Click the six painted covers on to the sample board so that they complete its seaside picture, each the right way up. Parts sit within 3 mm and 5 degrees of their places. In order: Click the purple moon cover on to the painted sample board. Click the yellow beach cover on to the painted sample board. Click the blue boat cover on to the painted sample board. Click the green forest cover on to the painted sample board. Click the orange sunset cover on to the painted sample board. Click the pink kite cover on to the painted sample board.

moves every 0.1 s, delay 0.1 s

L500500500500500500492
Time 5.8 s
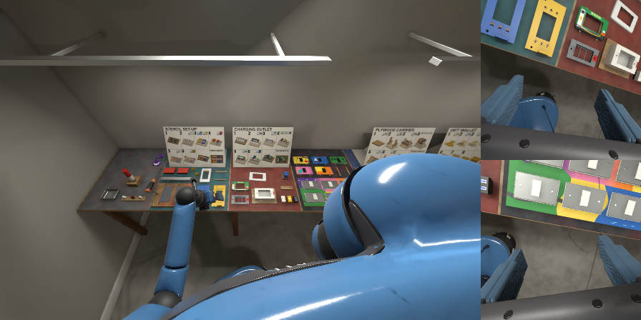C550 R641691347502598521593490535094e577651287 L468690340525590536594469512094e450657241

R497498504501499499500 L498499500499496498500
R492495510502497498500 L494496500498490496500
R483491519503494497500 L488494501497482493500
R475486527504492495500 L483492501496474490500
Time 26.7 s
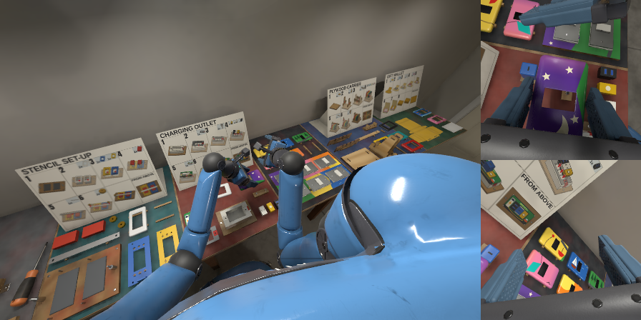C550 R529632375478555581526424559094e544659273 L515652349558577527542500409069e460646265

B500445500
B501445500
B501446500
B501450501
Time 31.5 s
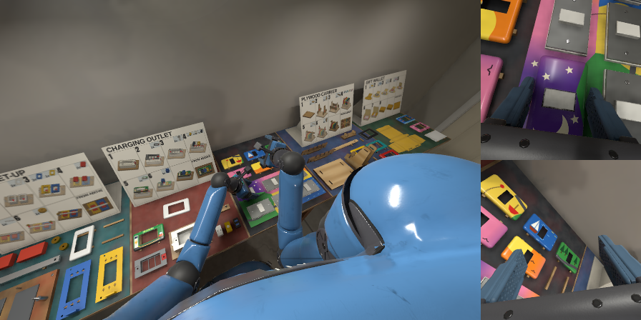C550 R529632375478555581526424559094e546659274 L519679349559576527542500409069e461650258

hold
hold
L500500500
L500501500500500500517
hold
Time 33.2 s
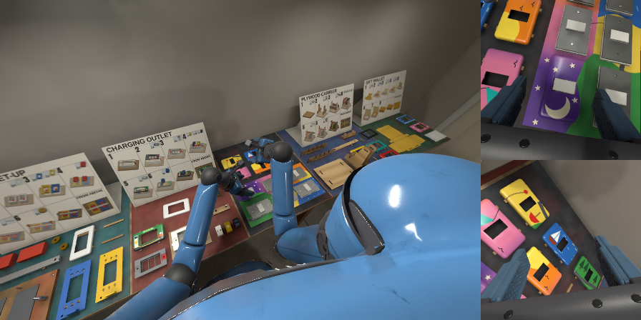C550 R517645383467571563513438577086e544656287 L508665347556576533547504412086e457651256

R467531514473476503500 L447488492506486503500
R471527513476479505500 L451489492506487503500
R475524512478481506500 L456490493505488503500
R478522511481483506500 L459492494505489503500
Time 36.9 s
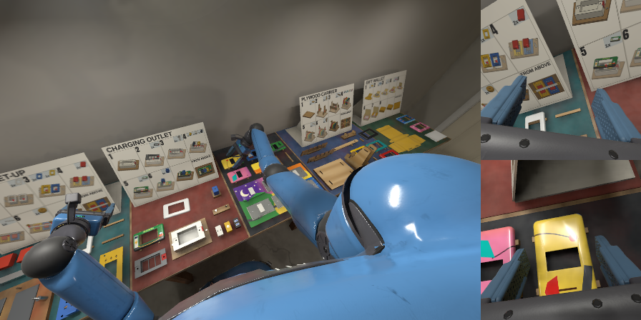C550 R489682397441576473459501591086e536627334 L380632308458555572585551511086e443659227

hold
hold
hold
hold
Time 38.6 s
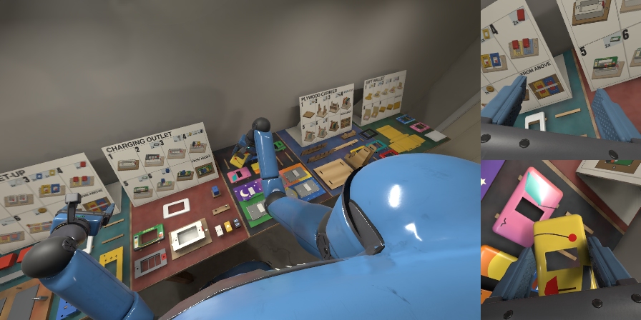C550 R503663387464593510411462524069e538644314 L380632308458555572585551511086e442659227

R522501485521474483500
R522501484519474482500
R522500484518473480500
R522500484516473478500
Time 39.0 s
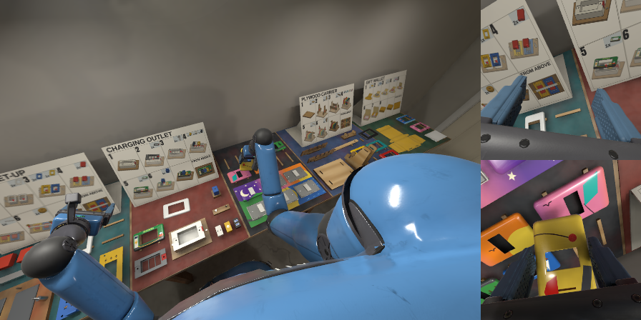C550 R513663380480594528404487477069e539652300 L380632308458555572585551511086e443659227

R522500484513474477500
R522499484511474475500
R522499483508474473500
R523499482505475472500
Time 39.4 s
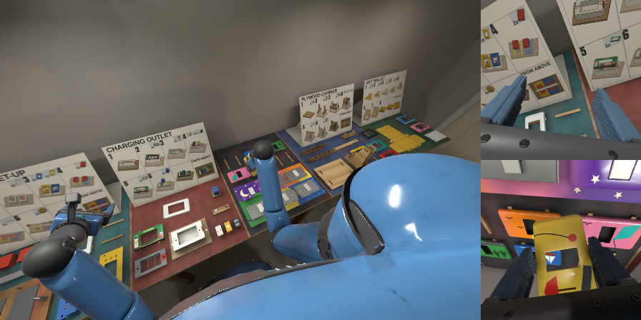C550 R523663373500590543423527442069e541656287 L380632308458555572585551511086e443659227

R524499481502476472500
R524499481499476471500
R524499480496477470500
R524499479493477470500
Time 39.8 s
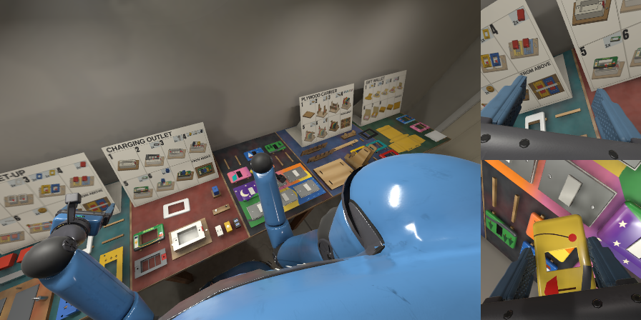C550 R533662365521585548467552421069e543658277 L380632308458555572585551511086e442659227

R525501478490478471500
R526504477486480472500
R525507476481481474500
R525511475478483476500
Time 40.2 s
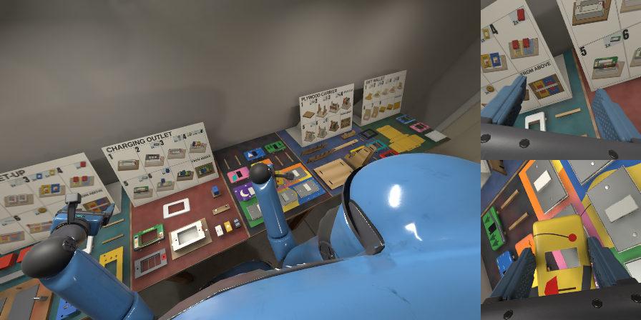C550 R544663355542580544517541410069e546659268 L380632308458555572585551511086e443659227

R527518474477487479500
R527523473478491483500
R521521478486495491500
R514516485495498497500
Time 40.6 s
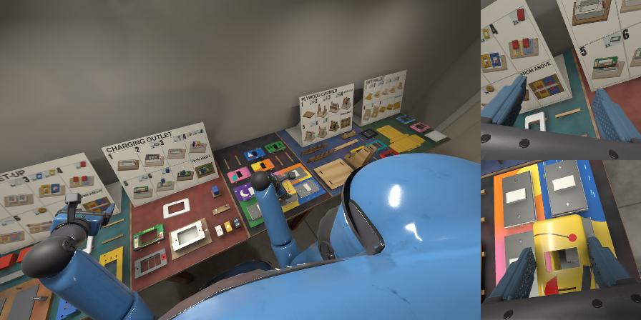C550 R556672344558577527540502408069e549659261 L380632308458555572585551511086e443659227

R507509492
hold
R500500500
hold
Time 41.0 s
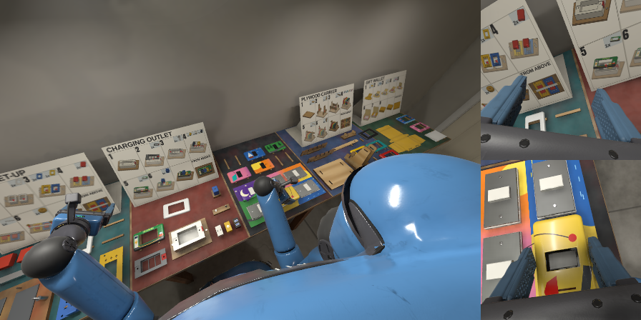C550 R558675341558577526541500409069e550659256 L380632308458555572585551511086e442659227

R500501500
R500505501
R501510501
R501510500501500499500
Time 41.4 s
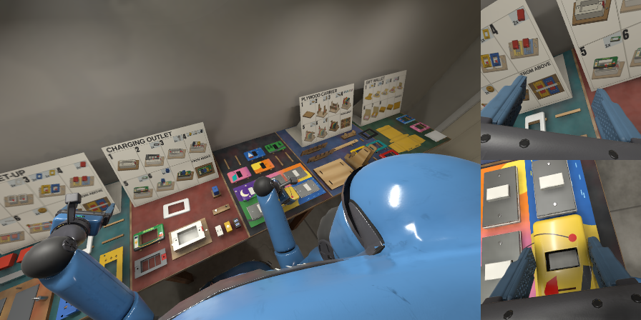C550 R558677341558577526541500409069e551659256 L380632308458555572585551511086e442659227

R500509500
R500508500
R500507500
R500507501
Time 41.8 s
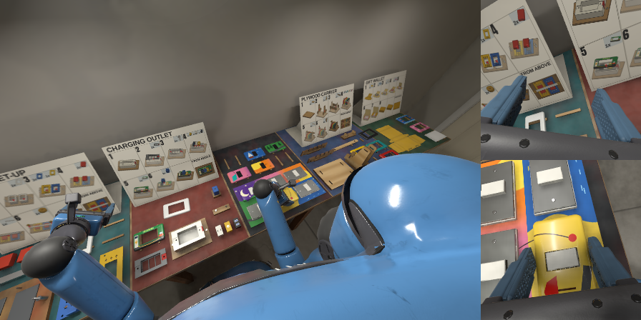C550 R559680341560576527541501409069e551658254 L380632308458555572585551511086e443659227

hold
hold
R500505501
R500502501
R500501501
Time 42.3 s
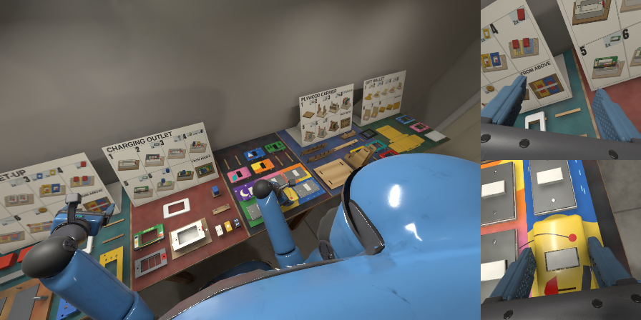C550 R559680342560575527541501409069e551658255 L380632308458555572585551511086e443659227

R500499501
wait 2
R500500501
R500501501500500500517
hold
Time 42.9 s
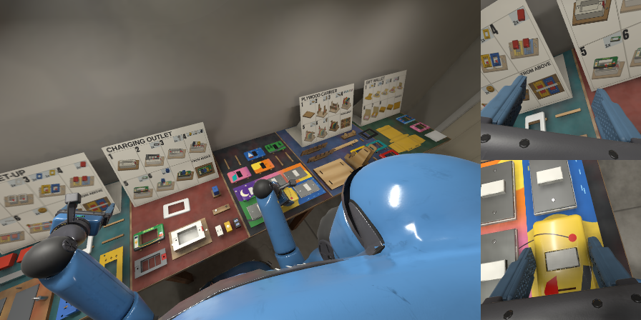C550 R559680341559576527541500409069e551658254 L380632308458555572585551511086e442659227

hold
L500500501
hold
hold
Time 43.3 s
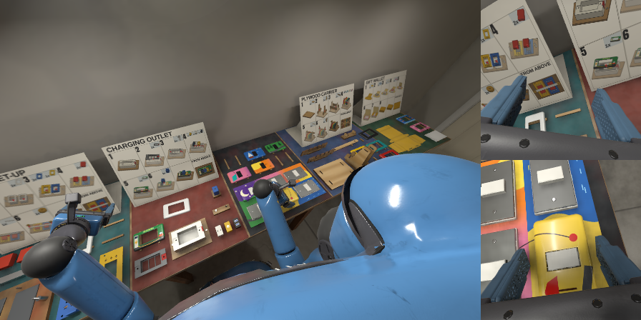C550 R559680341559576527541500409086e551658254 L380632308458555572585551511086e442659227

R500498500
R499491501
R498483505
R493481517
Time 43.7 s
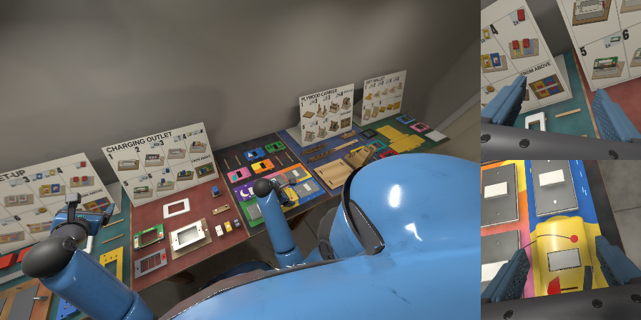C550 R558677342559576527541501409086e551658255 L380632308458555572585551511086e442659227

R487483529
R482490539500500499500
R480496545
R480499547
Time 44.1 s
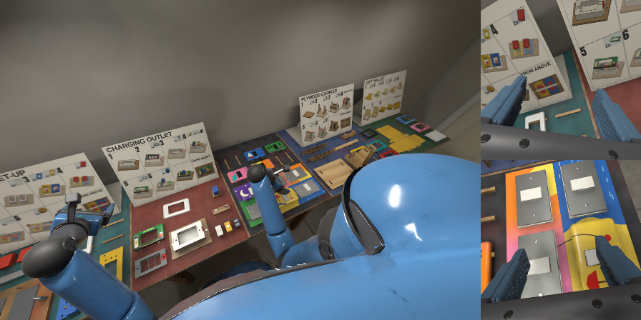C550 R552672356560575527541500409086e545659269 L380632308458555572585551511086e442659227

R480499547501500499500
R479499546
R479499546
R479500547500499499500
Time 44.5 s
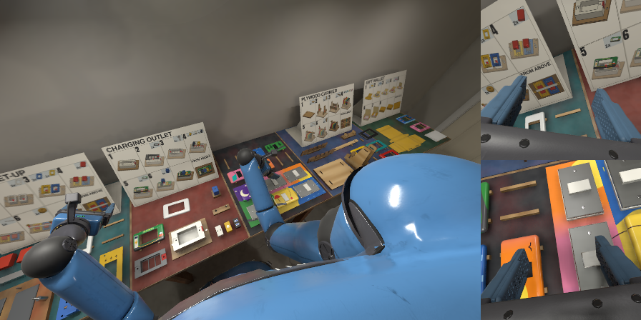C550 R543671376561574527540500408086e537655289 L380632308458555572585551511086e442659227

R479500547501499499500
R479501547
R479502546501499500500
R480504544
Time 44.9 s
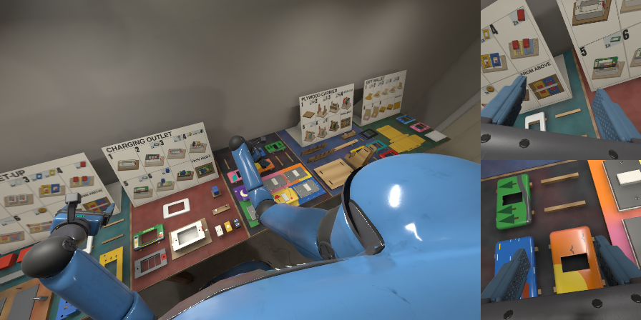C550 R534672397562573527540500408086e529647307 L380632308458555572585551511086e442659227

R482506540501500500500
R486506531
R490505522
R495503511
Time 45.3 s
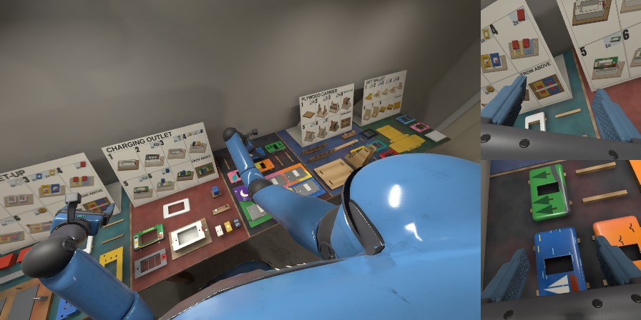C550 R527674412563573527540499408086e522634322 L380632308458555572585551511086e443659227

hold
hold
R500500500
hold
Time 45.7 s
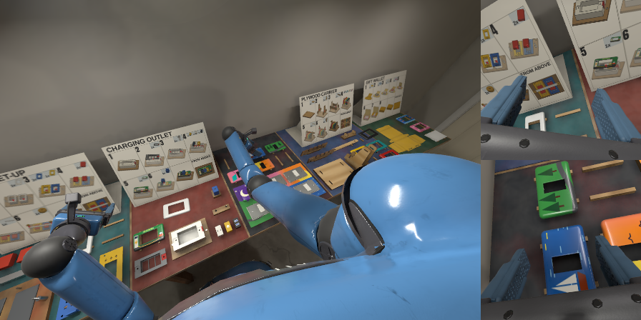C550 R526674414563573528540500409086e521632325 L380632308458555572585551511086e442659227

R500502500
R500509498500499500500
R500516497
R500517498
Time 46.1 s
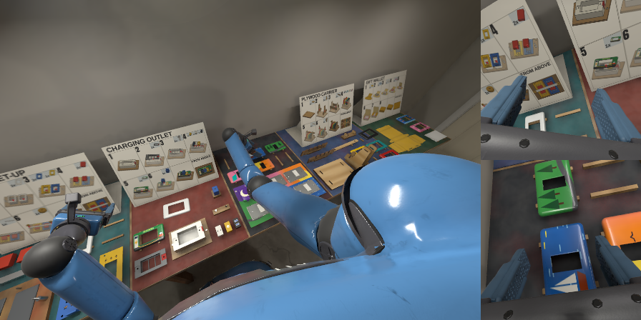C550 R526677414562573528541500409086e521632324 L380632308458555572585551511086e442659227

R500514499
R500508500
hold
hold
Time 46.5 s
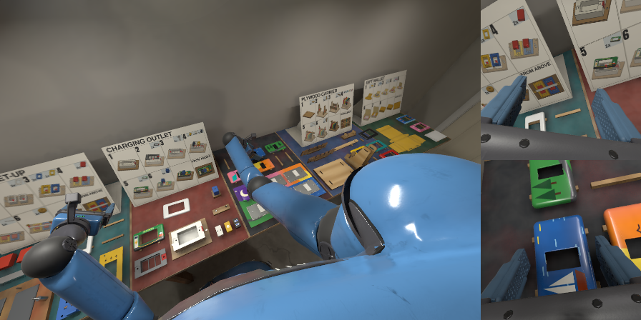C550 R526682414562573528541500409086e521633324 L380632308458555572585551511086e442659227

R500499500500499500470
hold
hold
hold
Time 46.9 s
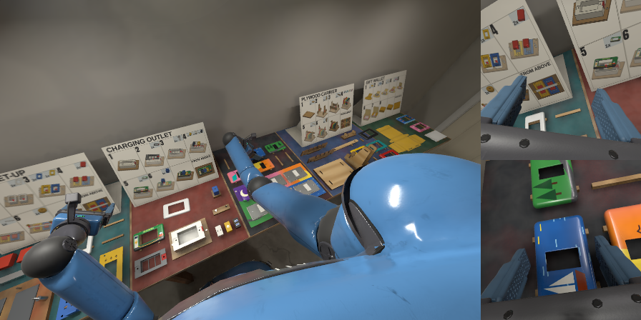C550 R526682414562573529542500409078e521633324 L380632308458555572585551511086e442659227

hold
hold
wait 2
R501491498
R504482496
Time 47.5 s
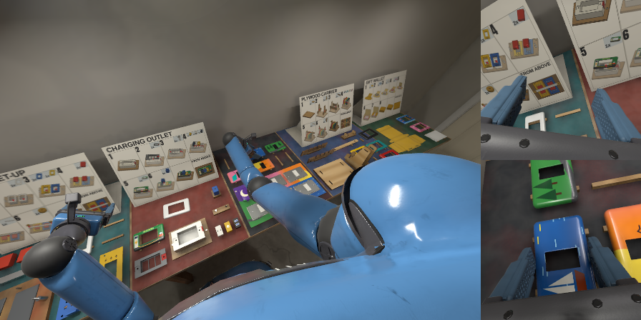C550 R526682414562573529542500409069e521633324 L380632308458555572585551511086e442659227

R514477487
R525478477
R534486469
R539494464
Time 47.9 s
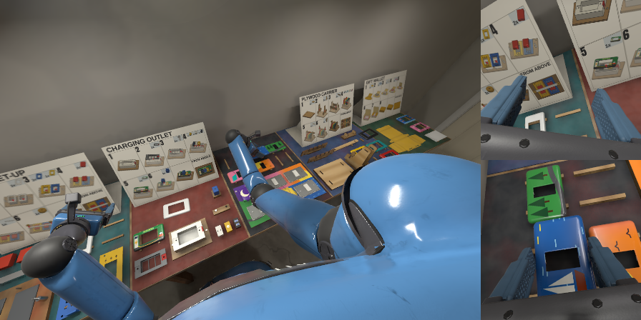C550 R532673408562573529542501409069e526639317 L380632308458555572586551511086e443659227

R541499462
R540500462
R540501461
R541500462
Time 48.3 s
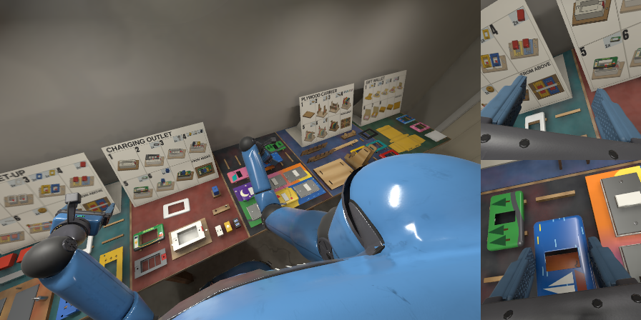C550 R549672392561573529542501409069e535651302 L380632308458555572585551511086e442659227

R541500462
R541500462
R541501462
R540502463
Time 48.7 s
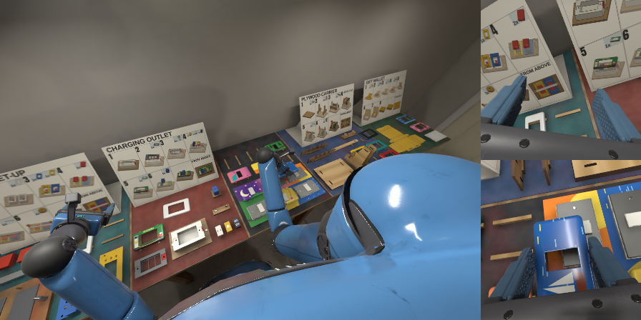C550 R567672376562573529542501409069e543657285 L380632308458555572585551511086e442659227

R538504464500500499500
R535506466
R528506473
R519505481
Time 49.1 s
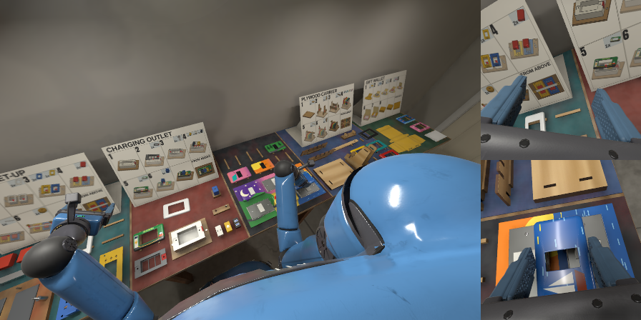C550 R583674360562573529542500409069e547659268 L380632308458555572585551511086e442659227

R510503490
hold
hold
hold
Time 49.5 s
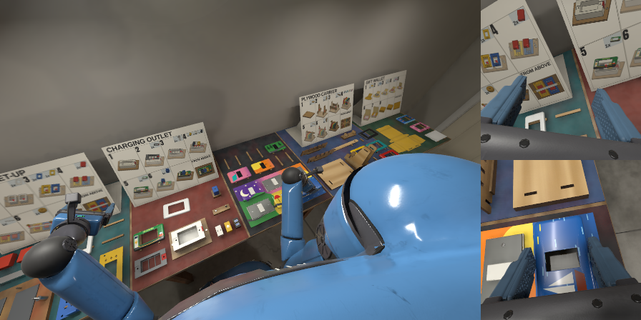C550 R589675355562573529542500409069e547659263 L380632308458555572585551511086e442659227

R500505500
R500511499
R500511499
R499509499
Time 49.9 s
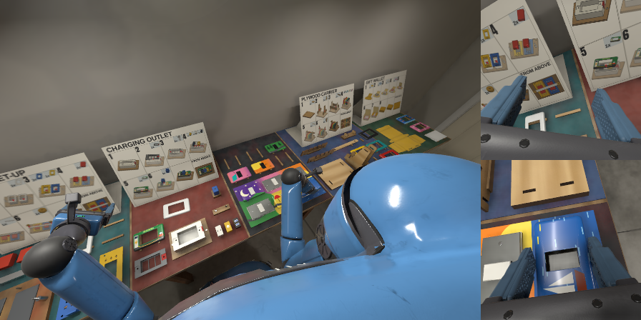C550 R589678355562573529542500409069e547659262 L380632308458555572585551511086e442659227

R499508500
R500507500
R500507500
hold
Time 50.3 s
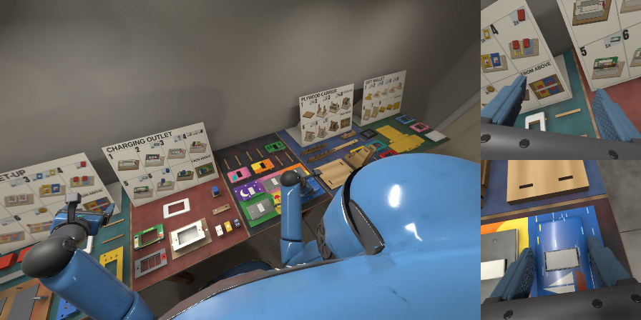C550 R589680355563572529542500409069e547659261 L380632308458555572585551511086e443659227

hold
R500505500
R500502500
R500501500
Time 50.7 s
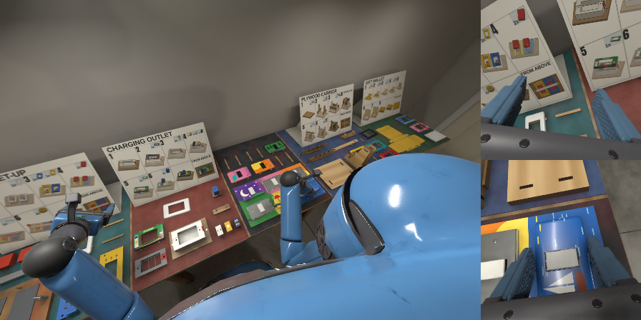C550 R589680355563572529542500409069e547659261 L380632308458555572585551511086e443659227

R500499500
hold
hold
hold
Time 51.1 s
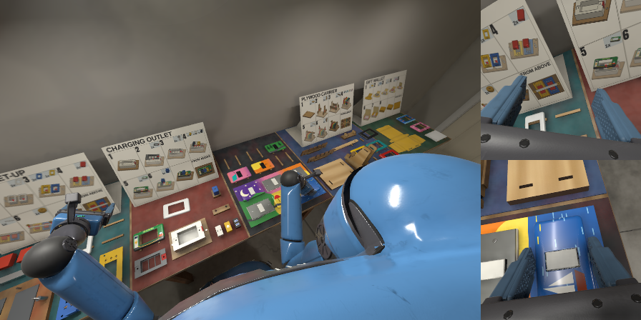C550 R589680355562573529542500409069e547659261 L380632308458555572585551511086e442659227

hold
R500498501
hold
hold
R500499501
R500500500500500500517
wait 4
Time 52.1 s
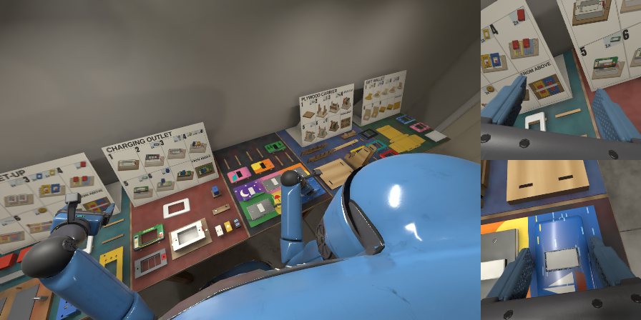C550 R589680355562573529542500409082e547659261 L380632308458555572585551511086e442659227

R500500500
R500499500
R499491502
R498483506
R493481516
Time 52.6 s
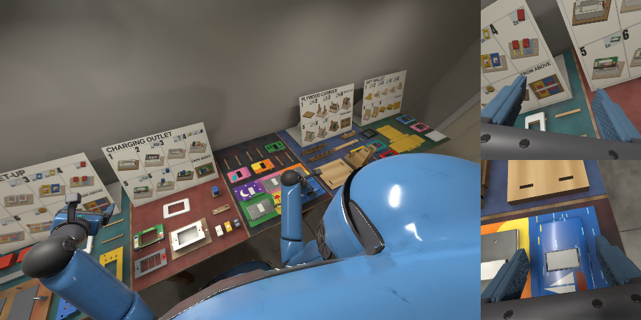C550 R589678355562573529542500409086e547659262 L380632308458555572585551511086e442659227

R488483528
R484490539499501501500
R482497545499501503500
R481500547499500503500
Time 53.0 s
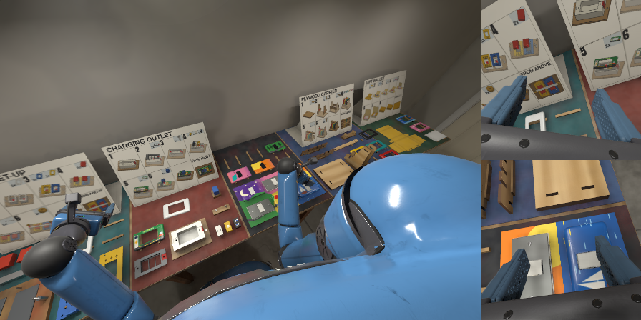C550 R584672367562573528542500409086e547658276 L380632308458555572585551511086e442659227

R481500546499500502500
R481499545499500502500
R480499546499500503500
R480500546500500503500
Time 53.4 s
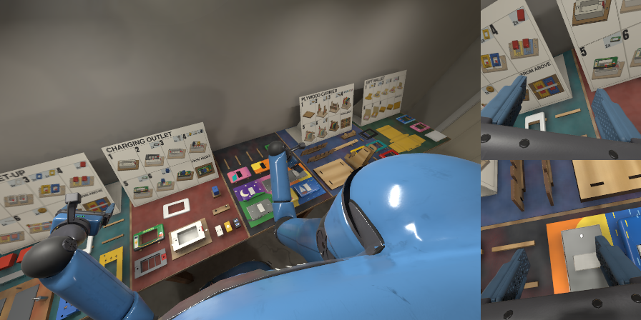C550 R575672387560576526541499409086e545654296 L380632308458555572585551511086e442659227

R480501546500500503500
R480501546499500503500
R481502546
R482504544500499502500
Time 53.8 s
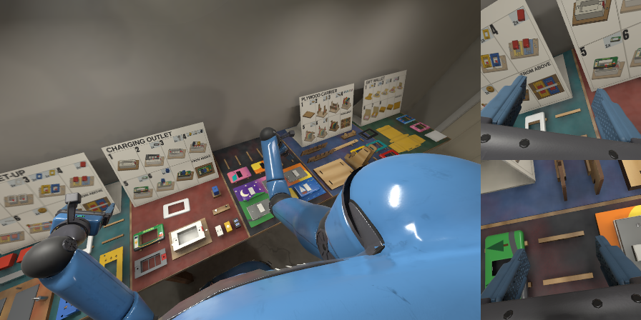C550 R567672407557579524540499408086e542644315 L380632308458555572585551511086e442659227

R483505540500499502500
R487504531
R491503522
R495502511
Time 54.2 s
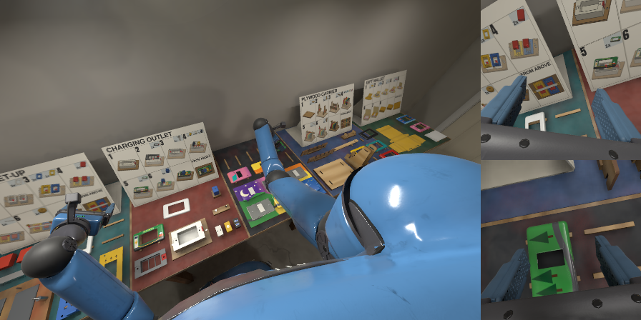C550 R560674424556580524540499409086e538630331 L380632308458555572585551511086e443659227

hold
R500500500
hold
R501501500
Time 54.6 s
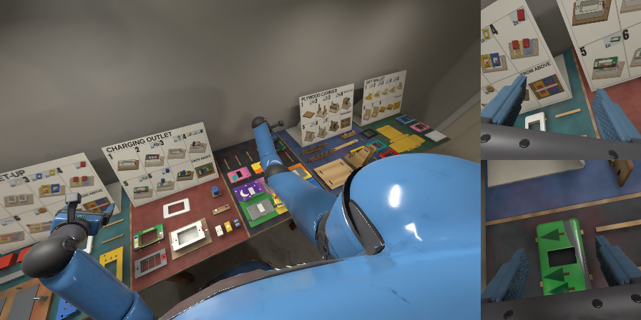C550 R558675427555580524541500409086e537627334 L380632308458555572585551511086e442659227

R502508502
R503516504500500501500
R502517503
R501514501
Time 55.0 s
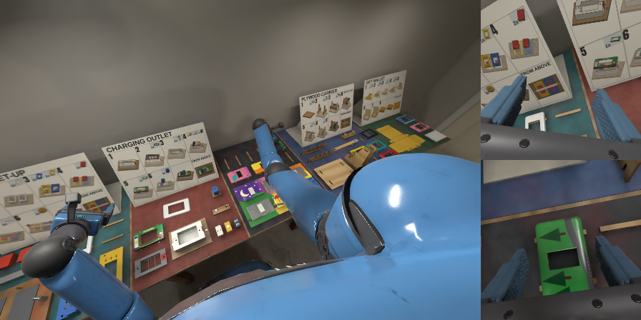C550 R559679428555580524541500409086e538626335 L380632308458555572585551511086e442659227

R500508500
hold
hold
R500499499500499500470
